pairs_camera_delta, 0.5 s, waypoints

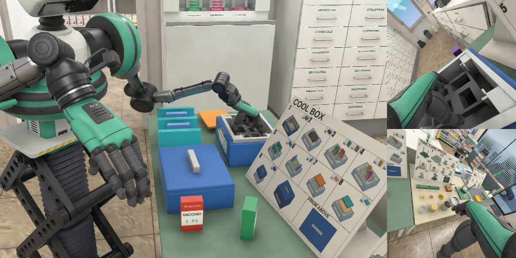R -124 82 590, -1 91 41, 81 25 -53, 96, tips 15 -12 123, 21 106 124, 4 106 125, -13 107 122, -28 104 102. L 198 18 1335, -1 91 42, -99 5 -13, 56, tips 15 1 125, 15 -95 126, 6 -45 63, -10 -43 56, -22 -42 51. Base. Camera 630, 1 -91 -41

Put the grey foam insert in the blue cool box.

R: position x=+0 y=+0 z=+0 | L: position x=+0 y=+2 z=+1 rotation rx=+0.0 ry=+0.0 rz=-0.1 grip=+5 thumb thumb_x=+0 thumb_y=+3 thumb_z=+0 index index_x=+0 index_y=-3 index_z=+0 middle middle_x=+0 middle_y=+0 middle_z=+0 ring ring_x=+0 ring_y=+1 ring_z=+0 little little_x=+1 little_y=+1 little_z=+1
